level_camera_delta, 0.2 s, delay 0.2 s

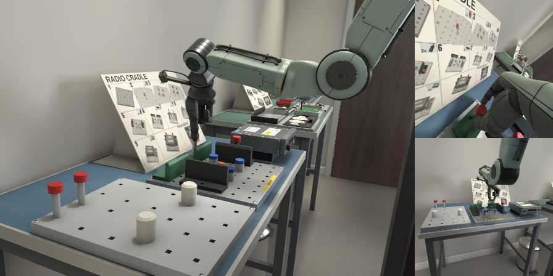R -26 237 995, 0 100 1, 7 -1 100, 16, tips 18 32 148, 21 79 149, 8 54 84, -13 51 74. Base. Camera 1157, 1 24 97, 100 -5 0

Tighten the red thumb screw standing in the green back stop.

R500500500500500500495t502505501i499498501m499499506r500498505 B500500500
